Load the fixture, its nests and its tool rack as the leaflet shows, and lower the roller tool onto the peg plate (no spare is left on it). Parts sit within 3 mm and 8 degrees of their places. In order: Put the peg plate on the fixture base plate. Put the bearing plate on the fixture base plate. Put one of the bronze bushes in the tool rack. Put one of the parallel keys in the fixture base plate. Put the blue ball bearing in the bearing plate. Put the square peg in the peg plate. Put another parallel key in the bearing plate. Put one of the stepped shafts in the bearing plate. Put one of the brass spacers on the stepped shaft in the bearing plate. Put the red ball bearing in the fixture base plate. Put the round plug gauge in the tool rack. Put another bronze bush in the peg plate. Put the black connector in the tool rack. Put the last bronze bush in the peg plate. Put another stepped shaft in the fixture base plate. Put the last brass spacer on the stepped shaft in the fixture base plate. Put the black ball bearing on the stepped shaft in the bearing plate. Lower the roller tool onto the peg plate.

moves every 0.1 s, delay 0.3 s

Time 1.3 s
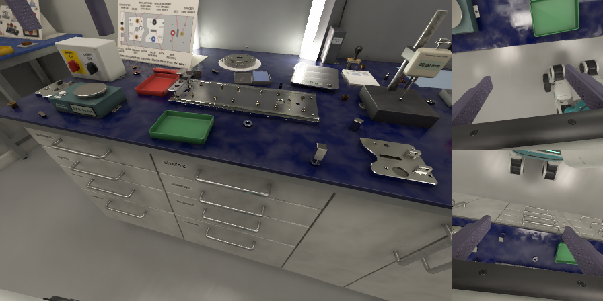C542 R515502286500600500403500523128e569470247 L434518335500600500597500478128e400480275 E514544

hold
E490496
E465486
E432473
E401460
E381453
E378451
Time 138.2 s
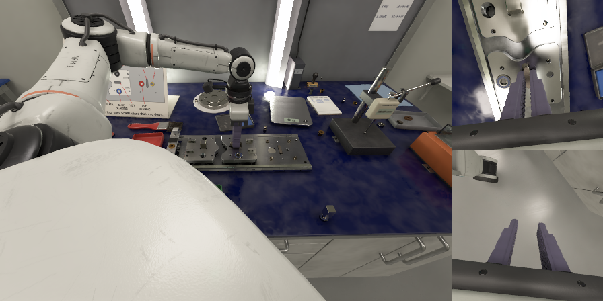C544 R589581229500600500577500564035e600514154 L504613366500600500498500600009e433530348 E552546

L500501499
hold
hold
hold
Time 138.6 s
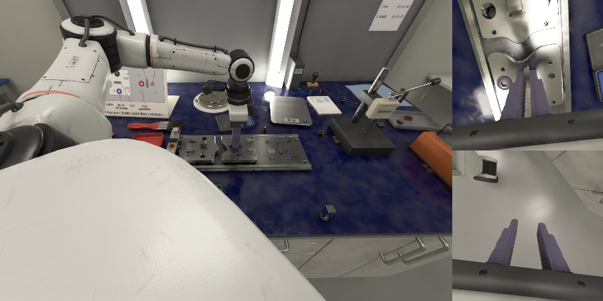C544 R589581229500600500577500564035e600514154 L504614366500600500498500600009e433530348 E552546

L500500501
L500501501
hold
L501501500
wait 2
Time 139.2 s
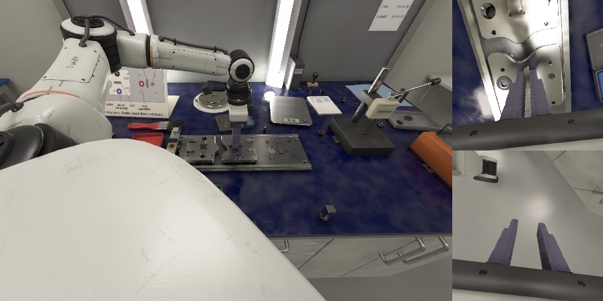C544 R589581229500600500577500564035e600514154 L504614366500600500498500600009e433530348 E552546

hold
hold
L500501500
hold
L500502500
hold
L500503501
hold
L500504501
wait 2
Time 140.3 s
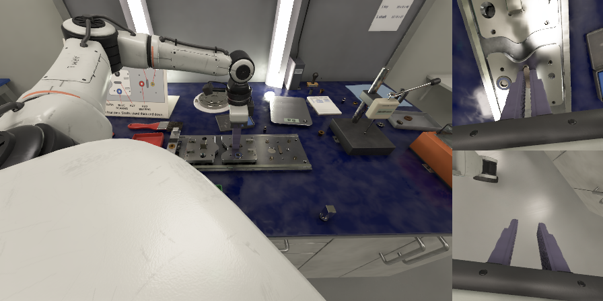C544 R589581229500600500577500564035e600514154 L504614366500600500498500600009e433530349 E552546

hold
L500504501500500500513
hold
hold
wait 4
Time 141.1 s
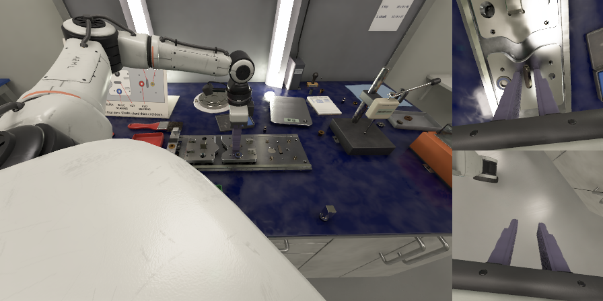C544 R589581229500600500577500564035e600514154 L504614366500600500498500600022e433531349 E552546

hold
L500503500500500500497
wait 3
L500503500500500500497
hold
L500503500500500500497
hold
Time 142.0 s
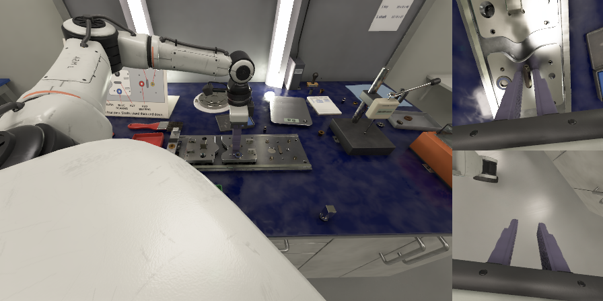C544 R589581229500600500577500564035e600514154 L504614366500600500498500600019e433531349 E552546

L500503501500500500497
hold
hold
hold
L499502500
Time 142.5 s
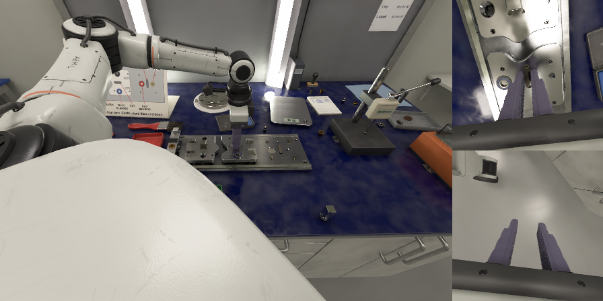C544 R589581229500600500577500564035e600514154 L504614366500600500498500600012e433531349 E552546

L499500500
L499497500
L499495500
L500494501
L500495502
L500497504
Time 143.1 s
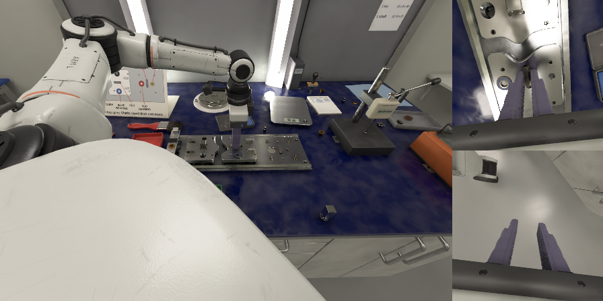C544 R589581229500600500577500564035e600514154 L504613366500600500498500600012e433530348 E552546

L500498506
L500499506
L500501506
L500502505
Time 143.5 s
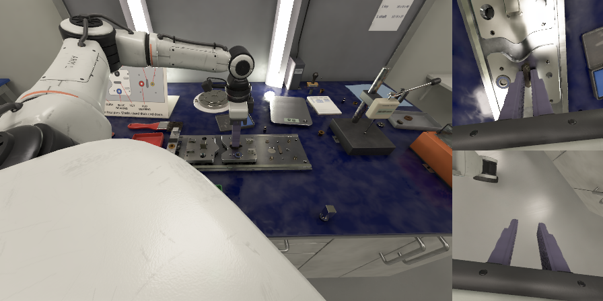C544 R589581229500600500577500564035e600514154 L504612367500600500498500600012e432530348 E552546

L500503504
L500503502
L501503500
hold
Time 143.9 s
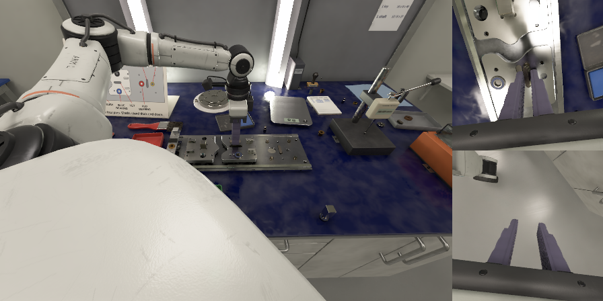C544 R589581229500600500577500564035e600514154 L504612369500600500498500600012e433530348 E552546

L500501500
hold
hold
L500501500500500500508
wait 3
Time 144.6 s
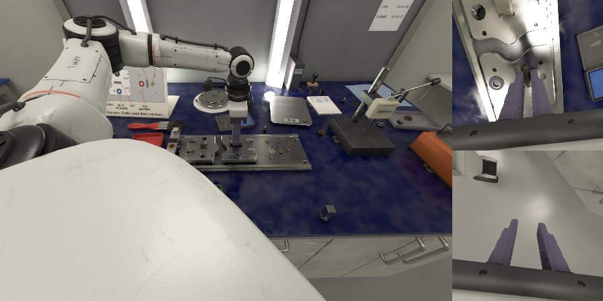C544 R589581229500600500577500564035e600514154 L504613370500600500498500600012e433530349 E552546

hold
hold
hold
hold
